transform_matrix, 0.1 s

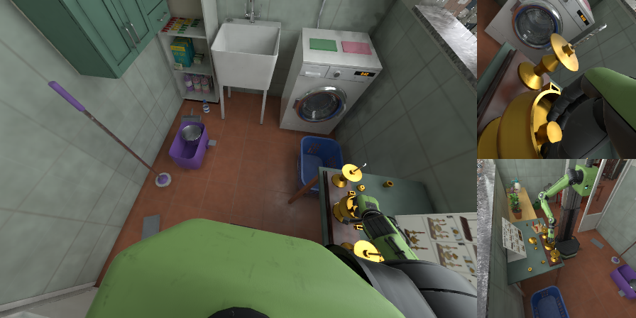R 345 -469 174, 2 -29 -96, 98 -20 8, 26, tips 16 25 125, 24 65 126, 6 66 126, -10 40 66. Base. Camera 113 12 886, 47 9 -88, 18 -98 0
matrix: 0.214 0.977 0.023 0.345 0.936 -0.198 -0.291 -0.469 -0.279 0.084 -0.957 0.174; gripper: 0.026; thumb: 0.016 0.025 0.125; index: 0.024 0.065 0.126; middle: 0.006 0.066 0.126; ring: -0.010 0.040 0.066
base: 0.000 0.000 0.000

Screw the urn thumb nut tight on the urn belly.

matrix: 0.267 0.964 0.014 0.345 0.929 -0.254 -0.269 -0.468 -0.255 0.085 -0.963 0.173; gripper: 0.020; thumb: 0.016 0.033 0.123; index: 0.023 0.061 0.125; middle: 0.006 0.059 0.124
